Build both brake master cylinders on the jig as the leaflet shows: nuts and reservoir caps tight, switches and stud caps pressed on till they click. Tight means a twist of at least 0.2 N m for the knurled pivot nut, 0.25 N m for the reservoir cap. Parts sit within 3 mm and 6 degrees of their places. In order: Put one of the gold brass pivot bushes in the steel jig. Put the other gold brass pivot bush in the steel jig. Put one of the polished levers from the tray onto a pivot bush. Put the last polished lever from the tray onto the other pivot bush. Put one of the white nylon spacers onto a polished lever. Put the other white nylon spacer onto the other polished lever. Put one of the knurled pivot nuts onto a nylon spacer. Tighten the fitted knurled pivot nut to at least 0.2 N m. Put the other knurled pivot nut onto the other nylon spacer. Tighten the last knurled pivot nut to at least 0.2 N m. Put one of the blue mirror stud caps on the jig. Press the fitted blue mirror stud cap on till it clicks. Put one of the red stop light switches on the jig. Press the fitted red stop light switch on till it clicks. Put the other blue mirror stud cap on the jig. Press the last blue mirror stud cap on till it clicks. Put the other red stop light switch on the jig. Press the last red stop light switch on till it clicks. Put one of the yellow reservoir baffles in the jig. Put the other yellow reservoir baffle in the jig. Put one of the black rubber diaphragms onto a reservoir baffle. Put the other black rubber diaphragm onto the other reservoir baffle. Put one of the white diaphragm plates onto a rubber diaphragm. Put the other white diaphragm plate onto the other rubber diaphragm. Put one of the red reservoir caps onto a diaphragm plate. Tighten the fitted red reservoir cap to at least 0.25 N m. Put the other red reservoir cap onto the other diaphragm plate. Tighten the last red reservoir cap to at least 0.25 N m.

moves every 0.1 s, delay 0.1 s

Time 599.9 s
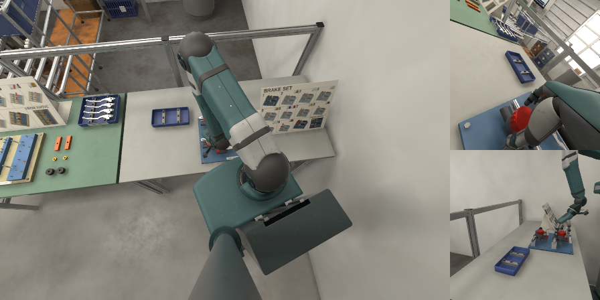C568 R478720347500600500445500583043t515506625i515586626m506543574e482583348 E475568

R510500499501503500500i500501500
R514500506500506500500i500496500
R517500508500507500500t501512499i501482499m500500498
R519500505500506500500t502527496i502466496m500500497
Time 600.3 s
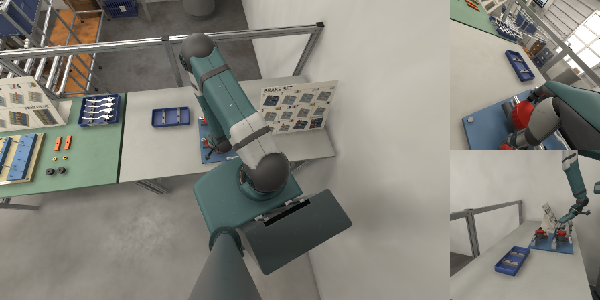C568 R483720348500600500450499587043t515510625i516591625m506543574e485584351 E475568

R520500501500506500500t502537492i503455491m500500497
R515499502499505499500t499489500i499498500m500500502
R502499508t499476502i502505500
R487498515500499500500t499473503i502513501
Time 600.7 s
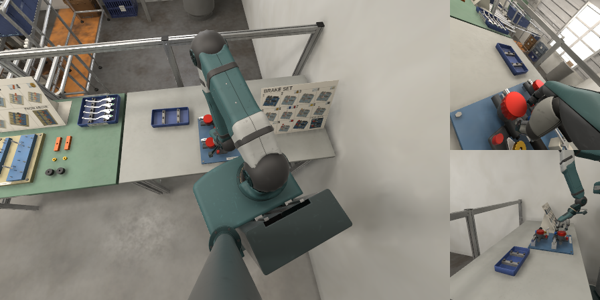C568 R487720350500600500456500590020t516525623i514576625m506543573e490584353 E475568

R481499517501497500500t500490500i501507500
R482500510500496500500i500501500
R486500498500495500500
R486500491500495500500
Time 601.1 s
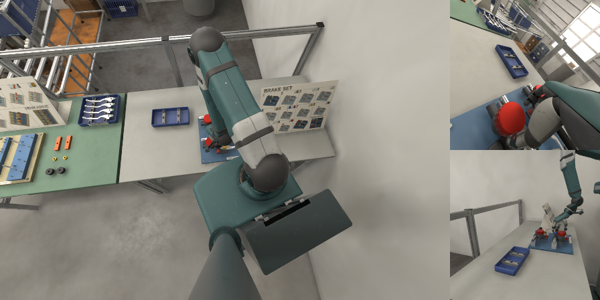C568 R480720355500600500451500587047t512503624i516586625m506543574e486582351 E475568

R484500490500495500500t504506501
R483500494500495500500t504507501
R483499498501495501500t504509501
R488499496501496501500t503510501
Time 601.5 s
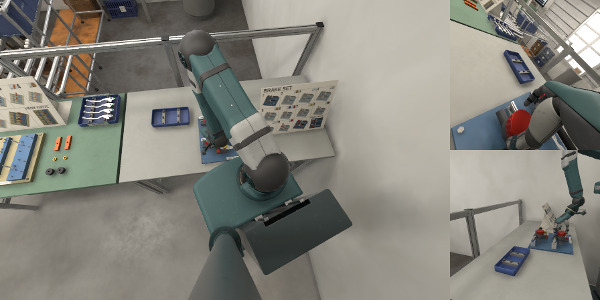C568 R475720352500600500445500583047t515503624i515586625m506543574e481582348 E475568

R499500487t502510500
R510500482t500508500
R516501484500501500500t499501500
R516501492500503500500t498497500
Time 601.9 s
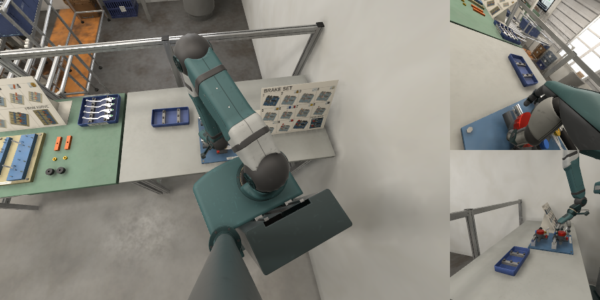C568 R476720347500600501443499582037t517513625i515586625m506543574e480584348 E475568

R514500502499505500500t498496500
R514500508499506500500
R517500508500506500500i498495500
R520500506500506500500t500499500i498493500
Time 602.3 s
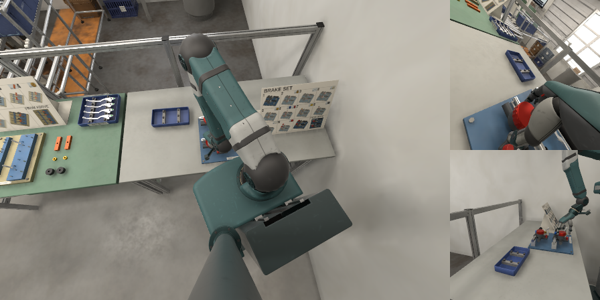C568 R482720348499600500449499586043t515509625i516591625m506543574e485584351 E475568

R521500502499506500500i499491500
R514500504499505500500i500490501
R500500513500502500500i501490501
R488500519500499500500i501492500
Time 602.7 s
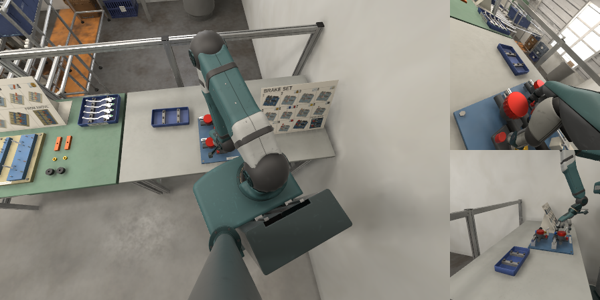C568 R487720350500600500455500590041t515508625i514585625m506543574e489584353 E475568

R483500517500497500500i501500500
R484499509500496500500i500504500
R486499498500495500500i500505500
R486499492500495500500
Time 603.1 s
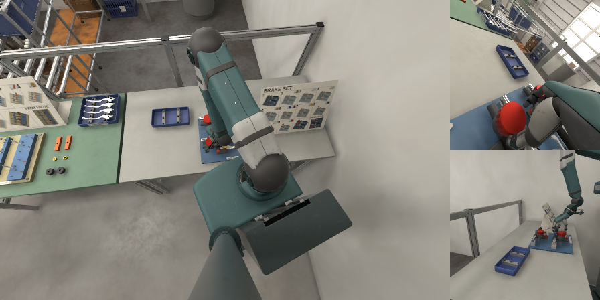C568 R480720355500600500451500587046t512503624i515584626m506543574e486582351 E475568

R485500492500495500500t504506500
R483500495500495500500t505507500
R482500498500495501500t504509500
R487500496501496501500t503510500
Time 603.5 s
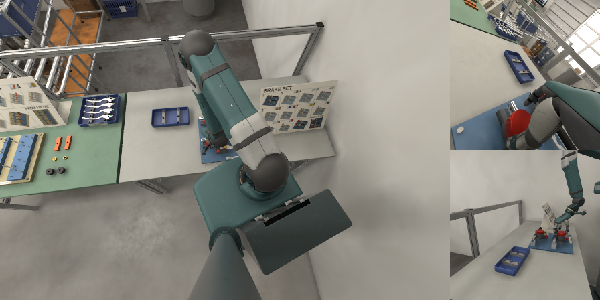C568 R474720352500600500444500583046t517503624i515585625m506543574e481582348 E475568

R500500488t501510500
R511500483500500500500t500509500
R517500483499502500500t498502500
R517500491500503500500t498497500
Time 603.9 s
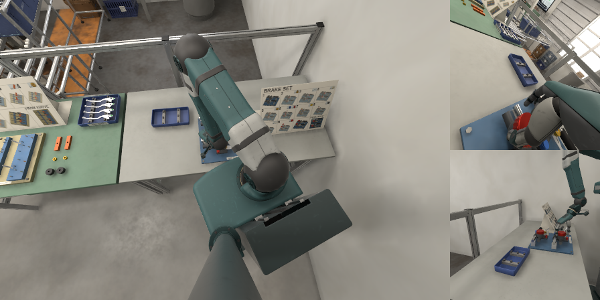C568 R476720347500600500443500582036t517513624i515585625m506543574e480584348 E475568

R515500502500504500500t498495500
R515500508500506500500
R518500508500507500500i498495500
R520500505500507500500i498493500
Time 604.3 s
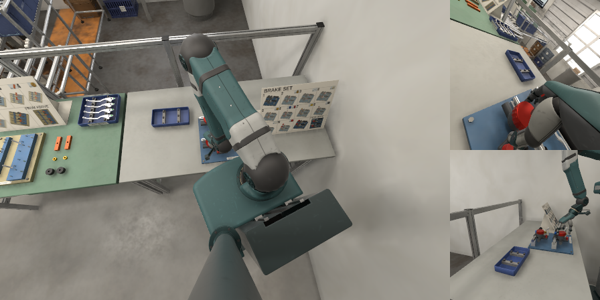C568 R482720348499600501449499586044t515509624i516592625m506543574e486585351 E475568

R520500502500506499500i499490500
R513500504500504499500i500490500
R499500513i501490500
R491499517
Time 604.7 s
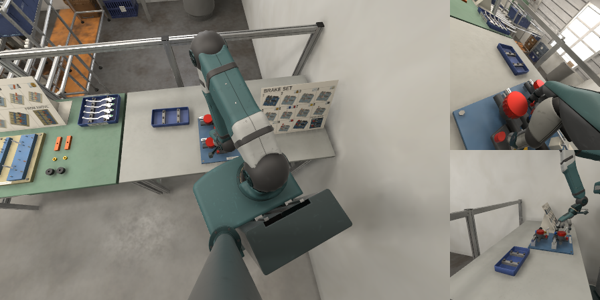C568 R487720350500600500455500589041t515508624i514584625m506543574e490584354 E475568

R493499511500500500500i500500501
Ri500504501
Ri500504500
hold
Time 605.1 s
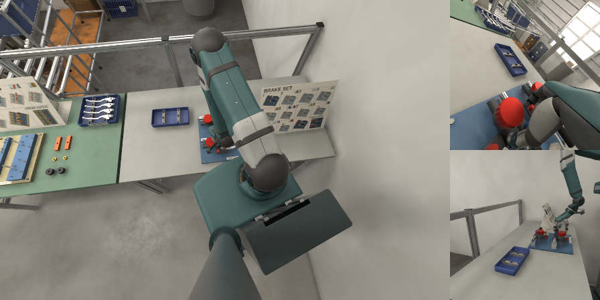C568 R485720354500600500455499589041t515508624i515584626m506543574e490583353 E475568

R497501501500499500500
R490502505500498500500i500501500
R486502505499497500500
R485500498500495500500
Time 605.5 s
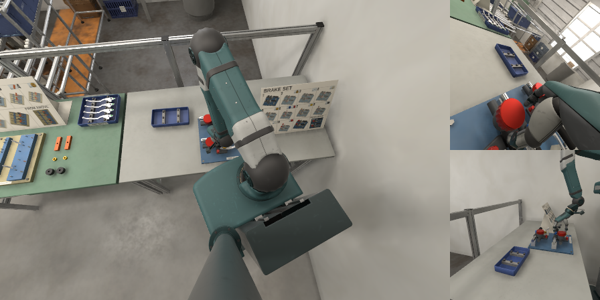C568 R482720355500600500453500588042t514507624i515585625m506543574e488583352 E475568

R485500492500494500500
R484500492500495500500t504505501
R483500495500495500500t504507501
R482499498500495500500t504508501
